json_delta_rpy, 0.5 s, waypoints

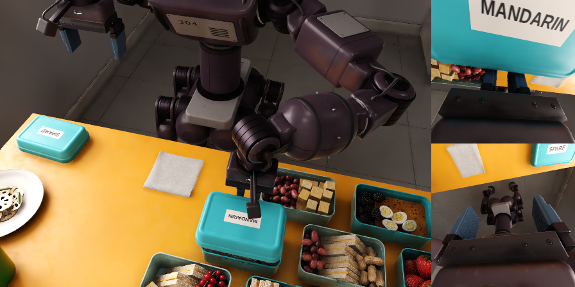R 626 -113 332, 0 0 -100, 0 -100 0, 94. L 743 246 101, -1 -1 -100, 3 -100 1, 21. Camera 1205 296 754, -66 -18 -73, -26 97 0

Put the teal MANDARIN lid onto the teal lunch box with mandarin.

{"right": {"position": {"x": -0.3, "y": -0.1, "z": 0.4}}, "left": {"position": {"x": -0.9, "y": 4.6, "z": 0.2}, "rotation": {"roll": 0.1, "pitch": -0.1, "yaw": 0.0}, "grip": 0.00}}
